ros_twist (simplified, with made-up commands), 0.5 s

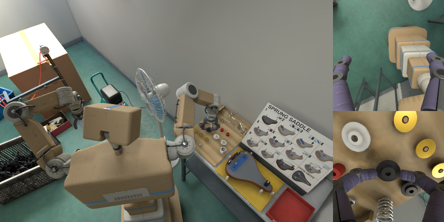R 331 -515 25, 0 0 -100, 21 98 0, 33, tips 0 -26 130, 0 24 130. L 331 239 264, 0 0 -100, 0 -100 0, 126, tips 0 75 146, 0 -74 147. Base. Camera -414 -197 1203, 63 -3 -77, -13 -99 -7

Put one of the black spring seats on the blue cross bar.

right_twist: {linear: {x: -0.080, y: -0.043, z: 0.095}, angular: {x: 0.00, y: 0.00, z: 0.25}}
right_gripper: {position: 0.019}
right_thumb: {thumb_x: 0.000, thumb_y: 0.000, thumb_z: 0.000}
right_index: {index_x: 0.000, index_y: 0.000, index_z: 0.000}
left_twist: {linear: {x: 0.000, y: 0.001, z: 0.000}, angular: {x: 0.00, y: 0.00, z: 0.00}}
left_gripper: {position: 0.126}
left_thumb: {thumb_x: 0.000, thumb_y: 0.000, thumb_z: 0.000}
left_index: {index_x: 0.000, index_y: 0.000, index_z: 0.000}
cmd_vel: {linear: {x: 0.000, y: 0.000}, angular: {z: 0.000}}
